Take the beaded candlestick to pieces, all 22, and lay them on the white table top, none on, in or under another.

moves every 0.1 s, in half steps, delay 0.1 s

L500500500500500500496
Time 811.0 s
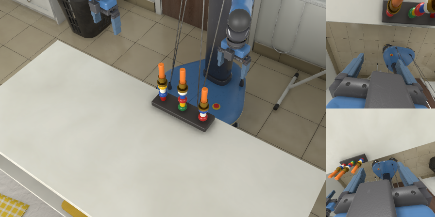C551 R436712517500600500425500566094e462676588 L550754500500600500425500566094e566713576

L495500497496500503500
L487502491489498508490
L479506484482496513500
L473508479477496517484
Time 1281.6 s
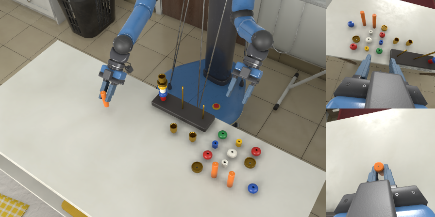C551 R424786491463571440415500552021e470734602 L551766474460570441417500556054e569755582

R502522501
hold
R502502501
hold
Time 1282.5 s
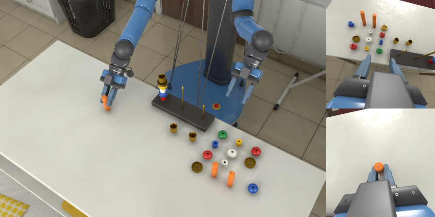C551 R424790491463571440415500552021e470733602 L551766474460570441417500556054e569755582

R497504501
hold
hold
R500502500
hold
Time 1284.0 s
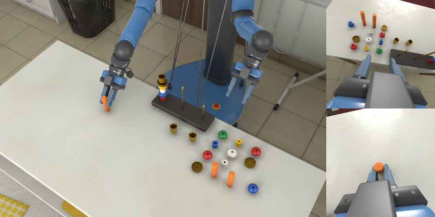C551 R424791491463571440415500552021e469733601 L551766474460570441417500556054e569755582

hold
hold
hold
hold
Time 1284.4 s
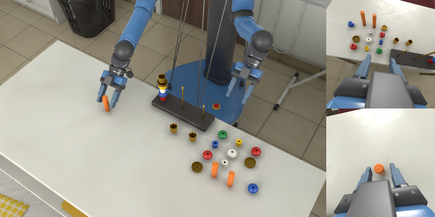C551 R424791491463571440415500552056e469733601 L551766474460570441417500556054e569755582

hold
hold
hold
hold
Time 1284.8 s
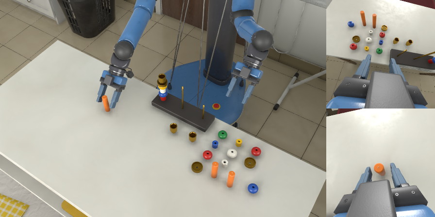C551 R424791491463571440415500552056e469733601 L551766474460570441417500556054e569755582

R502494505
R506488510
R510480519
R514470525
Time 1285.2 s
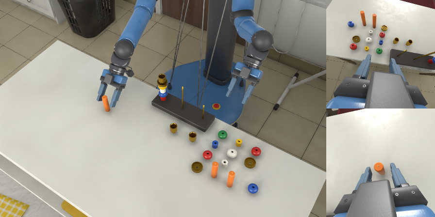C551 R425788494463571440414500552056e471736605 L551766474460571441417500556054e569755582

R516466529
R518462530
R518464530
R516468529
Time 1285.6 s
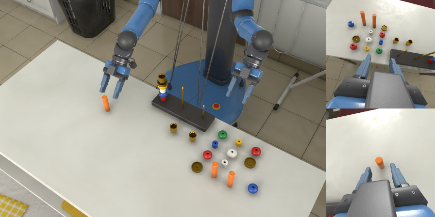C551 R428781500463571439414500552056e474742612 L551766474460570441417500556054e569755582

R510478519
R506488510
hold
hold
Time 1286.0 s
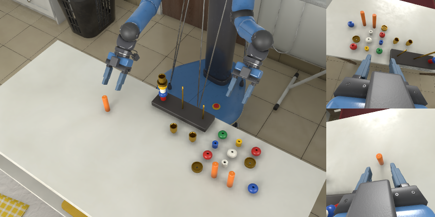C551 R431777503463571440415500552056e475743615 L551766474460570441417500556054e569755582

R500498500
hold
hold
R507496499503498499500
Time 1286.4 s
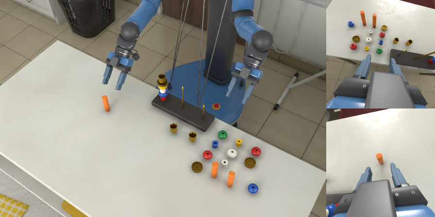C551 R431777503463571440415500552056e475743615 L551766474460570441417500556054e569755582

R516490495508494497500
R529478493514490494500
R540472492520486492500
R547466493523484492500
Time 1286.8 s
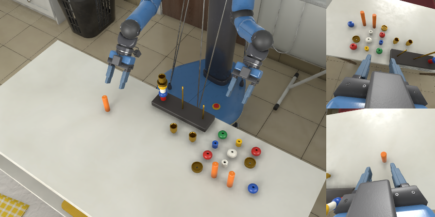C551 R437773502470578445411498545056e475741610 L551766474460570441417500556054e569755582

R548466494523484490500
R550466495524484488500
R550466495526482489500
R552468496526482489500
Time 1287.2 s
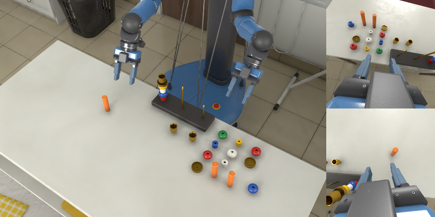C551 R448765501484589457406498533056e475734601 L551766474460570441417500556054e569755582

R553470498525484491500
R557472499524484492500
R564476498524482492500
R572480500526482493500
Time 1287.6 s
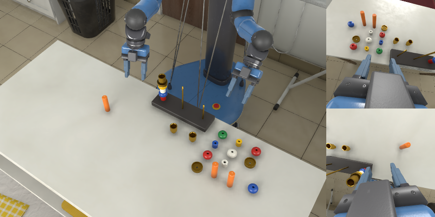C551 R461759500494596474402499520056e477725591 L551766474460570441417500556054e569755582

R576482502527484496500
R575486503526484498500
R571490503524484497500
R555498502520486497500
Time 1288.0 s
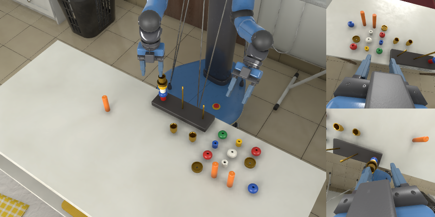C551 R477756501499600493400499507056e483715582 L551766474460570441417500556054e569755582

R539506503514490499496
R521518502507496499500
R507526499
R502530501
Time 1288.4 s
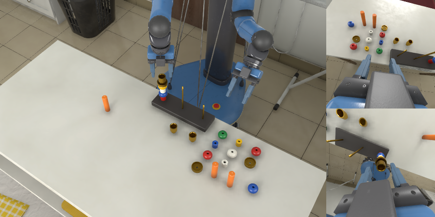C551 R483761501500600500400500503052e486712580 L551766474460570441417500556054e569755582

R500530500500500500496
R500526500
R500518500498500499497
R500510500
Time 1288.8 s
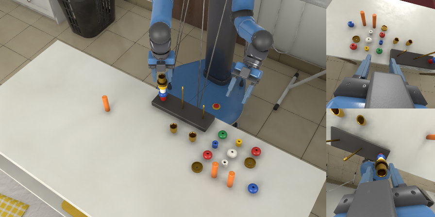C551 R483766501500600500400500503046e486713581 L551766474460570441417500556054e569755582

R500502500500500500500
hold
hold
R497500501500500500496
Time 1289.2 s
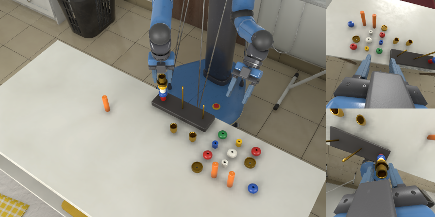C551 R483766501500600500400500503046e486713580 L551766474460570441417500556054e569755582

R496500503
R496500503500500500496
hold
hold
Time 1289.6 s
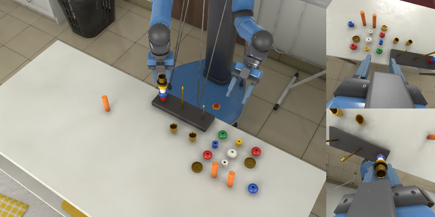C551 R483766501500600500400500503038e485713581 L551766474460570441417500556054e569755582

hold
R503500499500500500495
hold
R500498500500500500495
hold
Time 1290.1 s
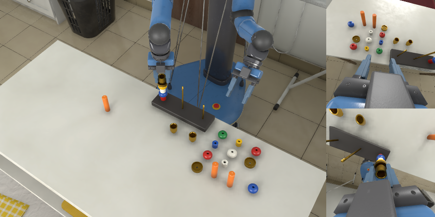C551 R483767501500600500400500503029e485713581 L551766474460570441417500556054e569755582

R500498500500500500495
hold
hold
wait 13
R500498500500492500500
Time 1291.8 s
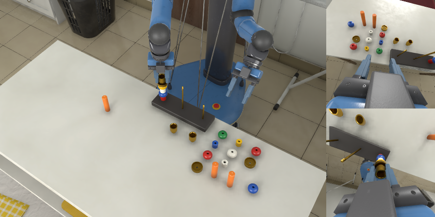C551 R483767501500600500400500503029e485713581 L551766474460570441417500556054e569755582

R500498500500480500500
R500498500500472500500
R500498500500470500500
R500498500500470500500
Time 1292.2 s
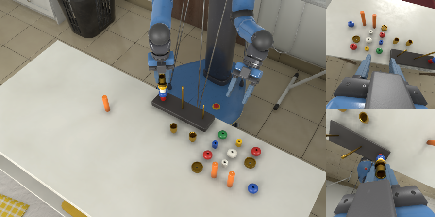C551 R483767501500600500401500487029e485713581 L551766474460570441417500556054e569755582

R499498502500470500500
R499498502500470500500
R499498502500470500500
R500498500500470500500
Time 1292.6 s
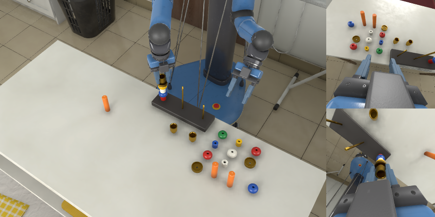C551 R483767501500600500407500465029e485713581 L551766474460570441417500556054e569755582

R500498500500470500500
R500498500500470500500
R499498502500470500500
R499498502500470500500
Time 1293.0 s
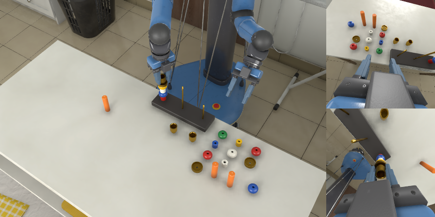C551 R483767501500600500417500444029e485713581 L551766474460570441417500556054e569755582

R499498502500470500500
R499498502500470500500
R500498500500470500500
R500498500500470500500
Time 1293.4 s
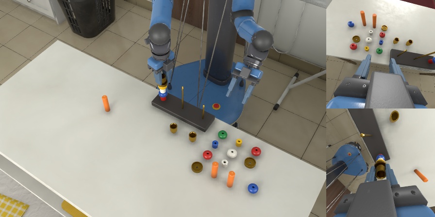C551 R483767501500600500433500426029e485713581 L551766474460570441417500556054e569755582

R500498500500472500500
R499498502500478500500
hold
R499498502500498500500
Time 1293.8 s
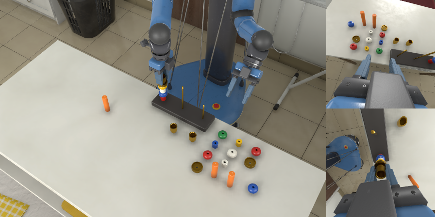C551 R483767501500600500448500415029e485713581 L551766474460570441417500556054e569755582

hold
hold
R500498500500484500500
R500498500500456500500
R499498502500438500500
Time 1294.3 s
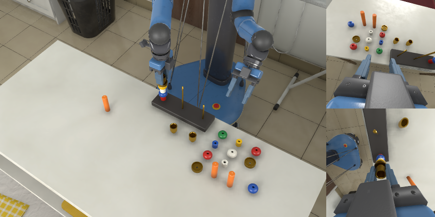C551 R483766501500600500457500410029e485713581 L551766474460570441417500556054e569755582

R499498502500434500500
R499498502500434500500
R500498500500432500500
R500498500500432500500
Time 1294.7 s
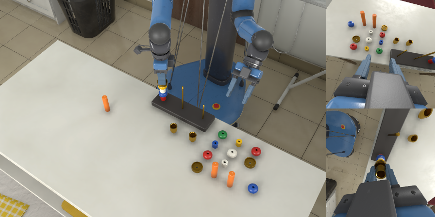C551 R483766501500600500506500400029e485713581 L551766474460570441417500556054e569755582

R500498500500432500500
R500498500500432500500
R499498502500434500500
R499498502500434500500
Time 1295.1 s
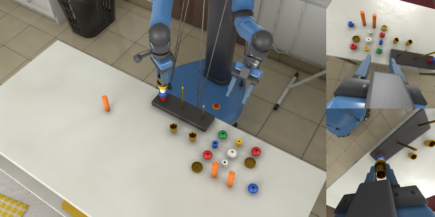C551 R483766501500600500556500417029e485714581 L551766474460570441417500556054e569755582

R500498500500432500500
R500498500500448500500
R500498500500476500500
hold
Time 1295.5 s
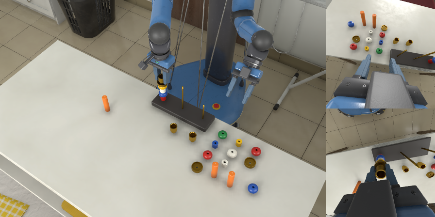C551 R483766501500600500585500447029e485714581 L551766474460570441417500556054e569755582

hold
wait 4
R499496502
hold
R500500500
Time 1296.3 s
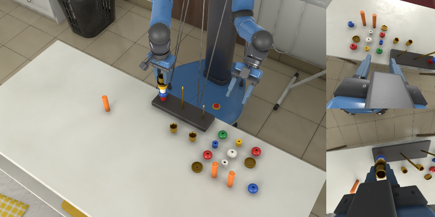C551 R483766501500600500585500448029e485714581 L551766474460571441417500556054e569755582

hold
hold
hold
hold
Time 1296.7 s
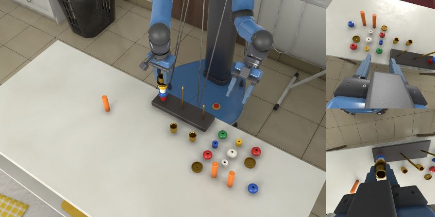C551 R483766501500600500585500448029e485714581 L551766474460570441417500556054e569755582

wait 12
R500500500500500500516
hold
hold
hold
hold
hold
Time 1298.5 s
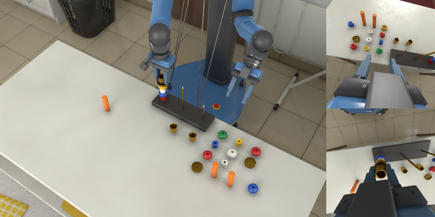C551 R483767501500600500585500448045e485714581 L551766474460570441417500556054e569755582

hold
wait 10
R500498500500508500500
R500498500500530500500
R500500500500552500500
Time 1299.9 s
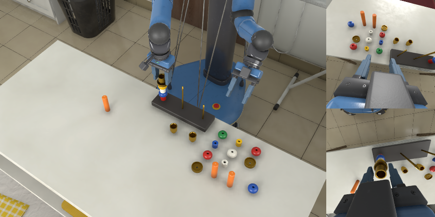C551 R483766501500600500582500443045e485713581 L551766474460570441417500556054e569755582

R500500500500560500500
R500500500500560500500
R500498500500560500500
R500498500500558500500
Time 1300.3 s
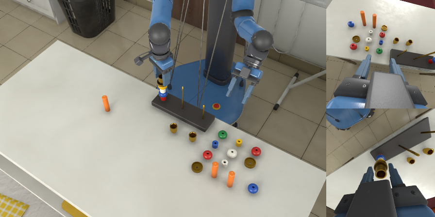C551 R483767501500600500549500413045e485713581 L551766474460570441417500556054e569755582

R498500499500558500500
R497500501500560500500
R499500502500560500500
R502500501500560500500
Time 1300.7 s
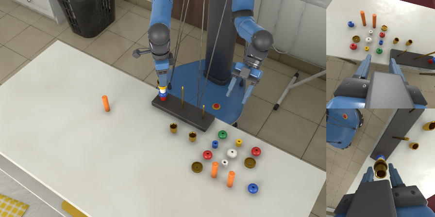C551 R483766501500600500504500400045e485714581 L551766474460570441417500556054e569755582

R502498501500560500500
R500498500500560500500
R500500500500558500500
R500500500500558500500
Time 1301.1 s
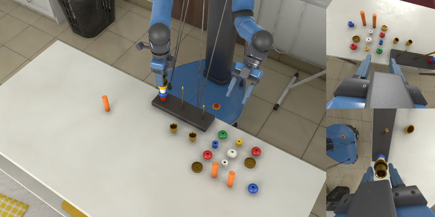C551 R483766501500600500459500409045e485713581 L551766474460570441417500556054e569755582

R500500500500560500500
R500500500500560500500
R500498500500560500500
R500498500500560500500
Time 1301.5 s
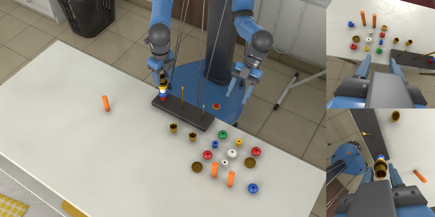C551 R483767501500600500423500437045e485713581 L551766474460570441417500556054e569755582

R500500500500560500500
R500500500500560500500
R500498500500560500500
R502498501500560500500
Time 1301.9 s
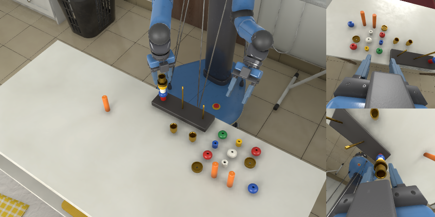C551 R483767501500600500402500479045e485713581 L551766474460570441417500556054e569755582

R502500501500558500500
R500500500500558500500
R499498502500560500500
R499498502500560500500
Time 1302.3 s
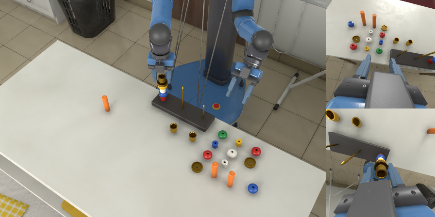C551 R483766501499600500403499524045e485713581 L551766474460570441417500556054e569755582

R500500500500552500500
R500500500498528499500
R500500500498508499500
hold
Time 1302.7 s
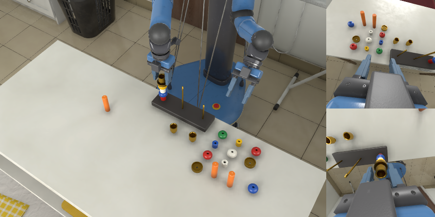C551 R483766501500600500415500552045e485713581 L551766474460570441417500556054e569755582

hold
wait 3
R499498502500500500495
hold
hold
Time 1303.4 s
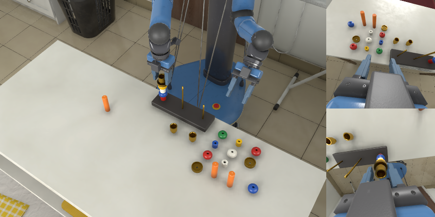C551 R483766501500600500415500552045e485714581 L551766474460570441417500556054e569755582

R500500500
hold
R500500500500500500495
hold
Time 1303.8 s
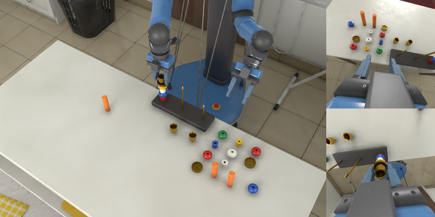C551 R483766501500600500415500552035e485713581 L551766474460570441417500556054e569755582

R500500500500500500495
hold
R500498500500500500495
hold
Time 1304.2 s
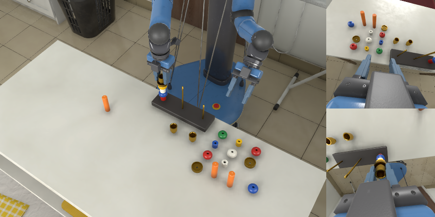C551 R483767501500600500415500552029e485713581 L551766474460570441417500556054e569755582

R499498502500500500495
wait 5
R500498500
hold
hold
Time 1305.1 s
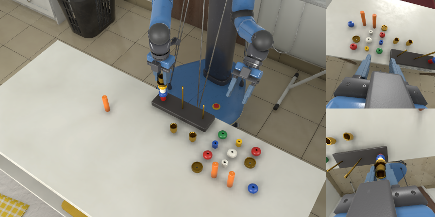C551 R483767501500600500415500552029e485713581 L551766474460570441417500556054e569755582

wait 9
R500498500500490500500
R500498500500460500500
R500498500500434500500
R500498500500424500500
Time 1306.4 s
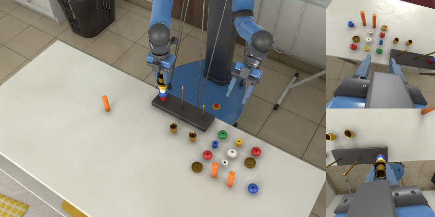C551 R483767501500600500406500533029e485713581 L551766474460570441417500556054e569755582

R500498500500424500500
R500498500500424500500
R500498500500422500500
R500498500499422502500
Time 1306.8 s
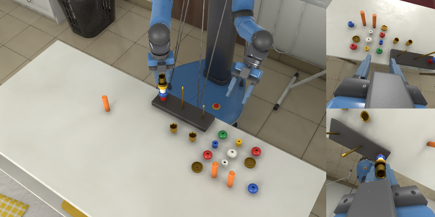C551 R483767501500600500403500475029e485713581 L551766474460570441417500556054e569755582

R500498500499424502500
R500498500500422500500
R500498500500422500500
R500498500500424500500
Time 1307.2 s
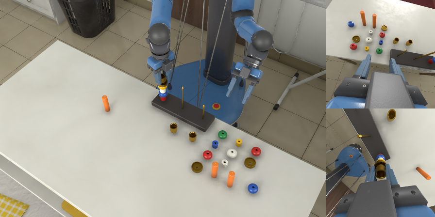C551 R483767501500600500435500424029e485713581 L551766474460570441417500556054e569755582

R500498500500424500500
R500498500500422500500
R500498500500422500500
R500498500500424500500
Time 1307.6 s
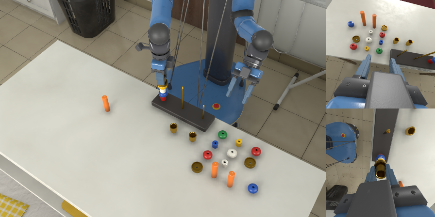C551 R483767501500600500489500401029e485713581 L551766474460570441417500556054e569755582

R500498500500424500500
R500498500500422500500
R500498500500422500500
R500498500500422500500
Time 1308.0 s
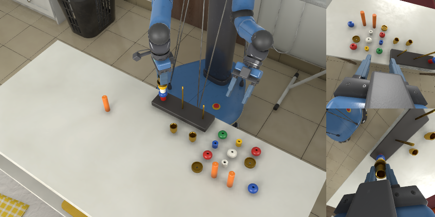C551 R483766501500600500546500411029e485713581 L551766474460570441417500556054e569755582

R500498500500424500500
R500498500500434500500
R500498500500462500500
hold
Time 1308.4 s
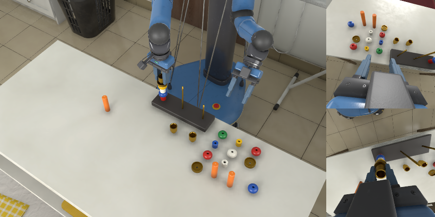C551 R483766501500600500584500446029e485713581 L551766474460570441417500556054e569755582

hold
R500500500
R500498500
hold
R500496500
hold
R500500500
hold
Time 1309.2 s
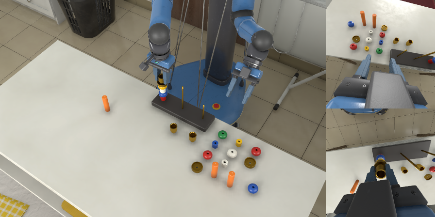C551 R483766501500600500585500448029e485713581 L551766474460571441417500556054e569755582

hold
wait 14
R500500500500500500516
hold
hold
